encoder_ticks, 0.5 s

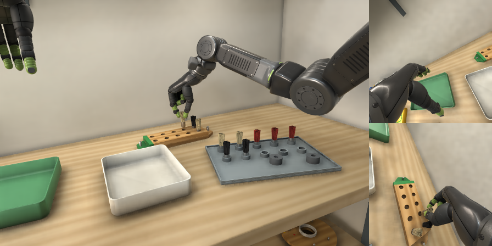R joints 41 21 -7 70 33 -73 -18, 616 -301 77, 0 0 -100, 95 30 0, 2, tips 17 35 124, 16 58 125, 7 45 62, -10 43 56, -22 42 51. L joints 95 33 -85 89 68 -71 46, 580 109 288, 0 0 -100, -98 21 0, 96, tips 15 12 123, 21 -106 124, 4 -106 125, -13 -107 122, -28 -104 102. Torso joints 382. Camera 62 254 322, 66 -67 -33, -73 -68 -7
2511,2283,1963,2840,2423,1213,1844,2,17,35,124,16,58,125,7,45,62,-10,43,56,-22,42,51,3129,2422,1086,3057,2818,1235,2575,96,15,12,123,21,-106,124,4,-106,125,-13,-107,122,-28,-104,102,382

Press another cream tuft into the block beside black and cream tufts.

2508,2284,1964,2844,2423,1213,1844,0,22,68,108,22,26,108,7,45,63,-10,44,55,-21,41,51,3129,2422,1086,3057,2818,1235,2575,96,15,12,123,21,-106,124,4,-106,125,-13,-107,122,-28,-104,102,382
